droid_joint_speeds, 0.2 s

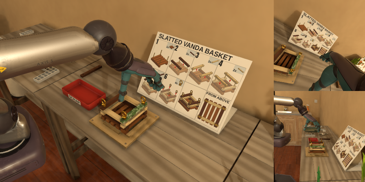R joints 112 40 106 106 -38 50 -1, 443 -193 259, -1 0 -100, 100 0 -1, 96, tips 15 -12 123, 21 106 124, 4 106 125, -13 107 122, -28 104 102. Torso joints 580. Base. Camera 133 -630 672, 46 65 -61, 81 -58 -1

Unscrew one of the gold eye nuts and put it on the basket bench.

[-0.02, -0.01, -0.01, 0.00, 0.00, 0.00, 0.01, 0.00, 0.000, 0.000, 0.000, 0.000, 0.000, 0.000, 0.000, 0.000, 0.000, 0.000, 0.000, 0.000, 0.000, 0.000, 0.000, 0.000, -0.171, -0.044, 0.00]
